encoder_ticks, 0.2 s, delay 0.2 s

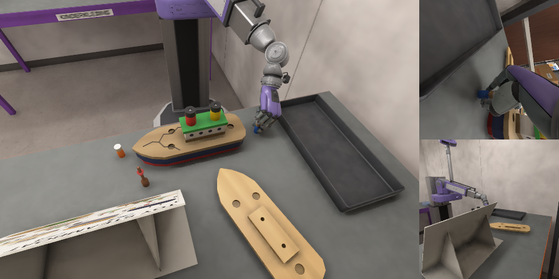R joints -26 72 79 -46 -49 33, 648 170 27, 6 -46 -88, 99 13 0, 0, tips 16 33 122, 15 64 122, 7 33 75, -8 29 69, -18 31 61. Torso joints 709. Base. Camera 1102 -80 574, -61 11 -79, 17 99 1
1750,2862,79,1523,1488,2426,0,16,33,122,15,64,122,7,33,75,-8,29,69,-18,31,61,709,0,0,2048

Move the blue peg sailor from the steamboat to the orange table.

1750,2859,80,1521,1490,2429,1,15,32,122,15,65,122,7,33,75,-8,29,69,-18,31,60,709,0,0,2048
